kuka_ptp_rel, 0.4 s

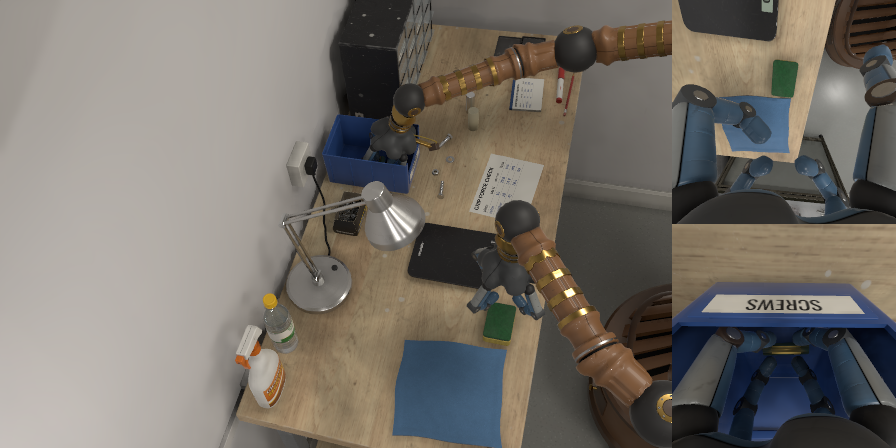R joints 9 70 -76 40 56 -67 -13, 976 -99 29, 33 0 -95, 66 71 23, 39, tips 0 -29 178, 30 0 178, 0 30 179, -30 1 178. L joints 71 79 -85 123 82 -98 102, 570 354 207, 4 0 -100, -62 -78 -2, 147, tips 0 132 168, 34 0 132, 0 -35 132, -34 0 132. Torso joints 408. Camera 495 1227 1710, 26 -53 -81, -95 -28 -13

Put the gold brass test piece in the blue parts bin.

R: PTP_REL {A1 1.45, A2 1.29, A3 -0.37, A4 3.36, A5 0.45, A6 -2.32, A7 1.38}
R: GRIP(57.2)
R: SET_thumb({thumb_x 0.0, thumb_y -6.8, thumb_z -0.2})
R: SET_index({index_x 3.4, index_y -0.2, index_z -0.4})
R: SET_middle({middle_x 0.1, middle_y 4.5, middle_z 0.0})
R: SET_ring({ring_x -3.1, ring_y -0.9, ring_z -0.2})
L: PTP_REL {A1 0.02, A2 0.02, A3 0.04, A4 0.08, A5 0.03, A6 -0.02, A7 0.05}
L: GRIP(146.7)
